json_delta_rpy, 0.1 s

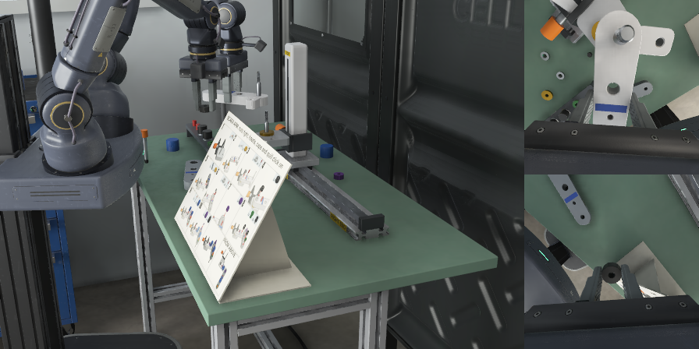R 353 2 262, 0 0 -100, 94 -34 0, 28. L 417 195 240, 0 0 -100, -44 -90 0, 50. Base. Camera 471 -1604 664, 1 94 -34, 100 -2 -2

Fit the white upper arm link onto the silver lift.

{"right": {"grip": 0.15}, "left": {"position": {"x": 8.7, "y": -9.9, "z": 2.3}, "rotation": {"roll": 0.2, "pitch": 0.1, "yaw": -3.9}, "grip": 0.35}}
